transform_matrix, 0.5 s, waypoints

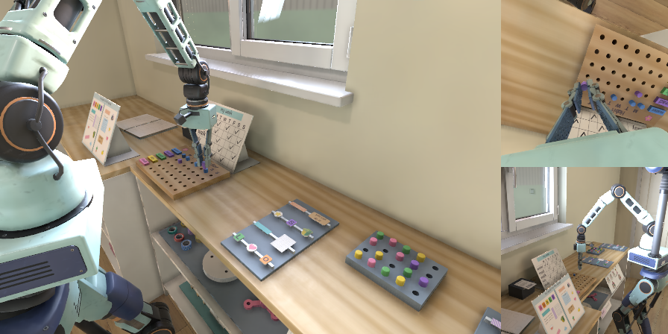R 375 359 854, 0 1 -100, -79 61 0, 14. Base. Camera 204 -481 1281, 33 82 -48, 92 -38 -2
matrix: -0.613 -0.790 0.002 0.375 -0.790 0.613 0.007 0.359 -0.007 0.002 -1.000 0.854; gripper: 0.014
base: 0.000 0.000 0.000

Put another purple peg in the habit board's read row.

matrix: -0.464 -0.886 0.002 0.347 -0.886 0.464 0.013 0.424 -0.013 0.004 -1.000 0.836; gripper: 0.008
